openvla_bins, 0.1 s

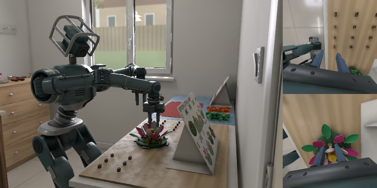R 70 168 1360, 2 98 17, 94 4 -34, 31. L -4 65 1610, 1 99 17, 84 9 -53, 41. Base. Camera 496, 0 -99 -17

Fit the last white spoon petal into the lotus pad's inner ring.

128 130 128 128 128 128 61 128 128 128 128 128 128 95 128 128 128
